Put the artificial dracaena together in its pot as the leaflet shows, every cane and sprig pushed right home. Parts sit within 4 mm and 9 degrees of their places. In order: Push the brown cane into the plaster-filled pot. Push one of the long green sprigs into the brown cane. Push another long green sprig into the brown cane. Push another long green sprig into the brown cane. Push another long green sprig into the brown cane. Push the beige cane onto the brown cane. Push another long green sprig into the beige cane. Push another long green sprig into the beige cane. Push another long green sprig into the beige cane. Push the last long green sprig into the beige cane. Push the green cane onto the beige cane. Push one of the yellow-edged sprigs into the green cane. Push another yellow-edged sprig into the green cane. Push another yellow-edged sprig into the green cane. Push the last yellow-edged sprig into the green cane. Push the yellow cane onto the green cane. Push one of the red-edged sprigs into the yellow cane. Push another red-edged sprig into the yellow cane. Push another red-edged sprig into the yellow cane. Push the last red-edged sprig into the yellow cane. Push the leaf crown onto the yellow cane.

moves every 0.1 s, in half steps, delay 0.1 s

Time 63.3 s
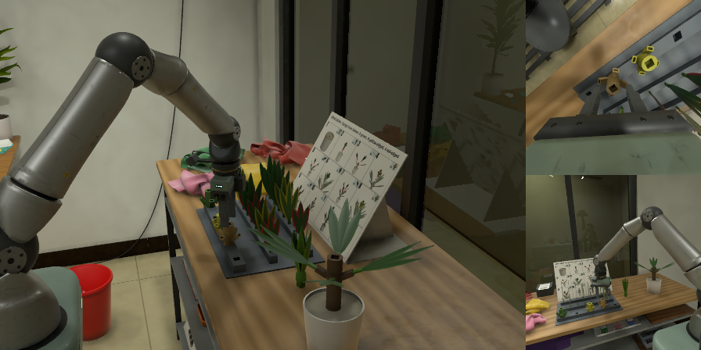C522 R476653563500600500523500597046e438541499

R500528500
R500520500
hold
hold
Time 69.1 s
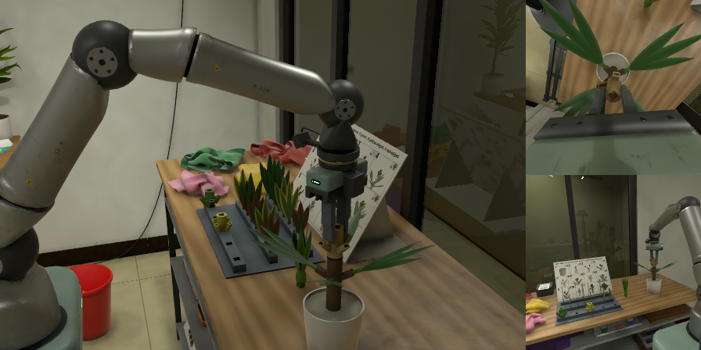C522 R530613467500600500570500571026e443532458

R502506501
R500506500
hold
hold
R500504500499500502515
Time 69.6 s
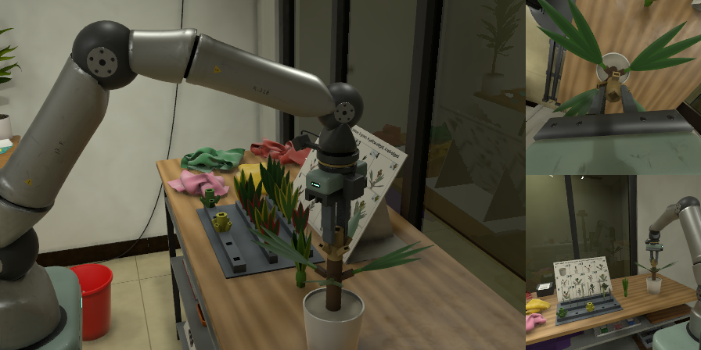C522 R530614467500600500570500571026e443532458

R500500500499500502514
hold
hold
hold
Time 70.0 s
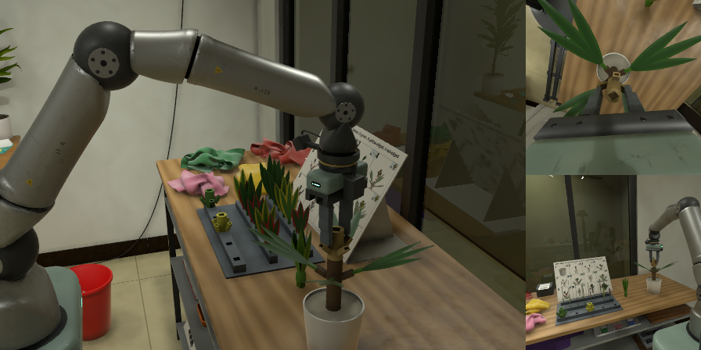C522 R530614467500600500570500571040e443532458

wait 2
R500490500
R499476502
R499462502
R498456504499498497500
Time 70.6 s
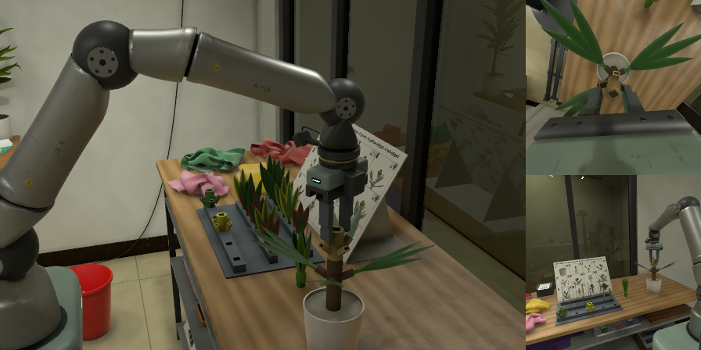C522 R530611467500600500570500571040e443532458

R493466514498496495500
R485482530495492491500
R477498551494488486500
R468510569495484484500
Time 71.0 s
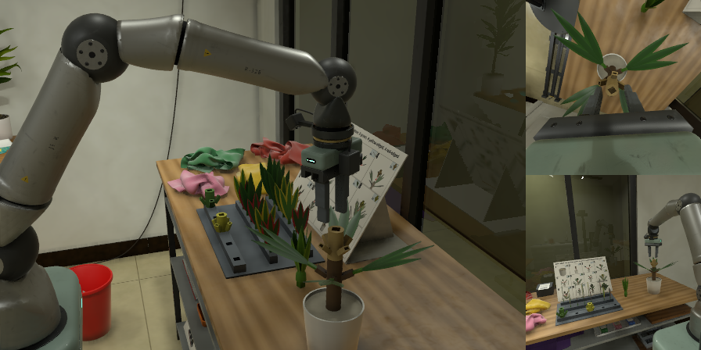C522 R528604470504600498568499574040e438529460

R465520581494480481500
R463528589493480479480
R458532593493480479500
R459534591493478479500
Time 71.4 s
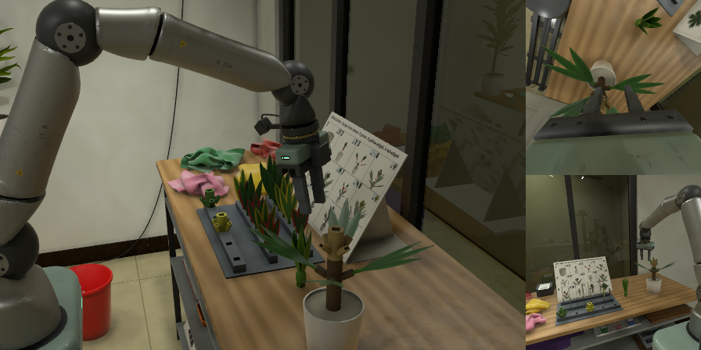C522 R521608488519598495556494582029e427524465

R460536590494478477500
R459536591495478478500
R461534592495478478500
R461536592494478477500
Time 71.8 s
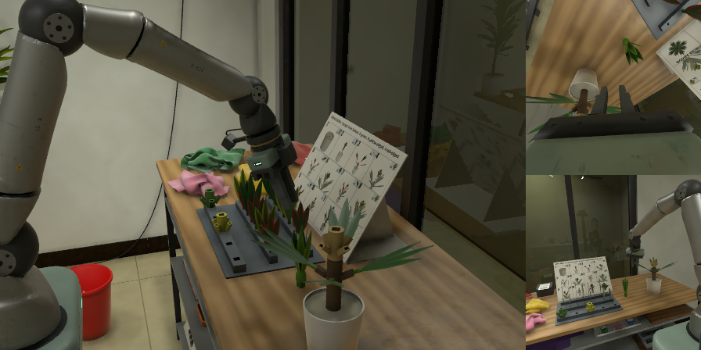C522 R512616508536593495540490591020e420521471

R461536592494476477500e495504533
R461538592495476478500
R461538592495478478500
R460536594495478475500
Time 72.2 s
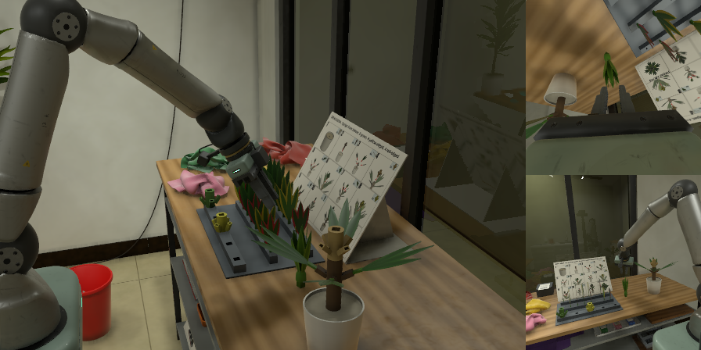C522 R503624528553585499521488597020e418522478

R461536592495478475500
R461534592496478476500
R460534594496478476500
R462534595496478476500
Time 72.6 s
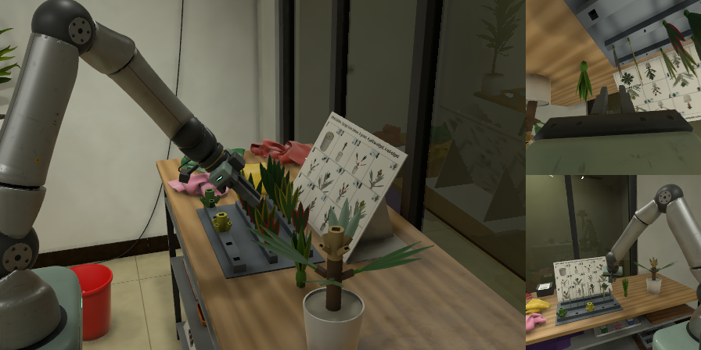C522 R494632549567574506503490599020e416526493

R462534595496478476500
R462534595496478476500
R465534594495480478500
R469532590497482479500
